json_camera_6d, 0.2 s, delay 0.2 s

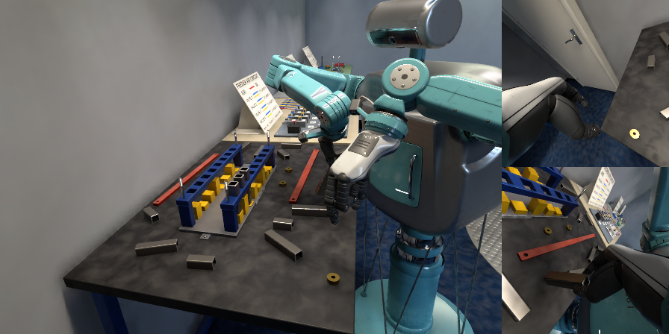R 233 -3 929, 26 88 39, 3 -41 91, 9, tips 17 30 124, 15 64 125, 7 45 63. L 162 73 549, 3 89 45, 76 -31 57, 28, tips 15 -17 124, 16 -76 126, 6 -43 74. Base. Camera 502, -8 -92 -39
{"right": {"position": [0.233, -0.003, 0.929], "rotation": [-0.966, 0.222, 0.130, 0.028, -0.411, 0.911], "gripper": 0.009, "thumb": [0.017, 0.030, 0.124], "index": [0.015, 0.064, 0.125], "middle": [0.007, 0.045, 0.063]}, "left": {"position": [0.162, 0.073, 0.549], "rotation": [-0.649, -0.322, 0.689, 0.760, -0.313, 0.570], "gripper": 0.028, "thumb": [0.015, -0.017, 0.124], "index": [0.016, -0.076, 0.126], "middle": [0.006, -0.043, 0.074]}, "base": [0.000, 0.000, 0.000]}

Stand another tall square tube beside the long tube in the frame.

{"right": {"position": [0.161, -0.062, 0.952], "rotation": [-0.937, 0.325, -0.126, -0.268, -0.442, 0.856], "gripper": 0.000, "thumb": [0.020, 0.058, 0.113], "index": [0.020, 0.037, 0.113], "middle": [0.007, 0.045, 0.063]}, "left": {"position": [0.145, 0.117, 0.623], "rotation": [-0.602, -0.577, 0.551, 0.785, -0.301, 0.542], "gripper": 0.028, "thumb": [0.015, -0.017, 0.124], "index": [0.015, -0.077, 0.126], "middle": [0.006, -0.044, 0.073]}, "base": [0.000, 0.000, 0.000]}
